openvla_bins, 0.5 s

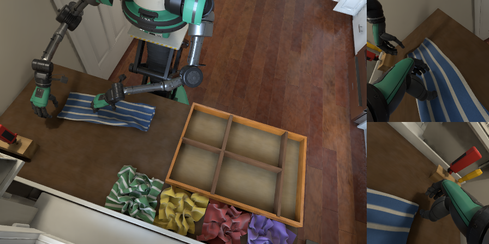R -629 -55 1068, -7 47 88, -29 83 -47, 45, tips 15 17 124, 21 77 126, 4 76 125, -12 77 122, -28 79 110. L -395 -73 1141, -8 47 88, 98 21 -3, 64, tips 15 -7 124, 21 -86 125, 4 -87 125, -12 -87 122, -28 -89 109. Base. Camera 1764, 7 -47 -88

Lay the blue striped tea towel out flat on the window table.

128 128 128 128 128 128 118 128 128 128 128 128 128 128 128 128 128 128 128 128 128 128 128 138 139 128 128 128 170 128 128 128 128 128 128 128 128 128 128 128 128 128 128 128 128 128 128
